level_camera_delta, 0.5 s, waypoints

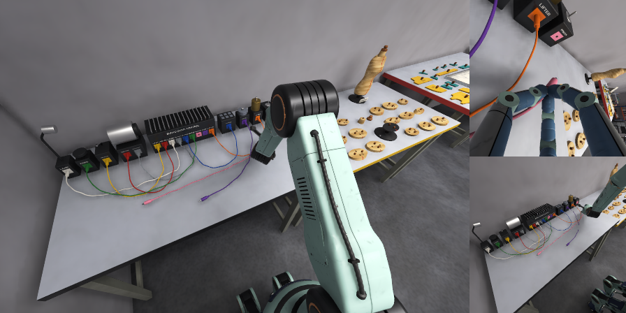R 183 609 692, 31 39 87, 88 -47 -10, 3, tips 0 -9 147, 8 4 147, -8 5 147. Base. Camera 681, 0 75 67, 100 0 0

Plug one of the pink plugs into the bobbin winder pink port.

R549500535503468498498t500501499i500500500m502499499
